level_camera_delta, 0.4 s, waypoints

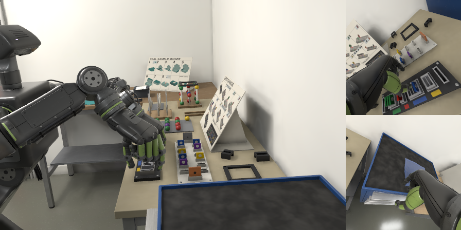R -84 316 654, 0 100 1, 94 0 -33, 36, tips 15 12 124, 15 81 125, 7 44 74, -10 40 66, -21 39 60. L -99 472 1131, 0 100 0, -100 0 -2, 26, tips 15 -18 124, 15 -75 126, 6 -43 73, -10 -40 62, -21 -39 58. Base. Camera 558, -2 29 96, 100 6 0

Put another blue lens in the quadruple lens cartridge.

R501501500500500500501t500500500i500500500m500500499r500500500l500500500 L592502513500500500499t500500500i500501500m500500501r500500503l500500502 B500500500
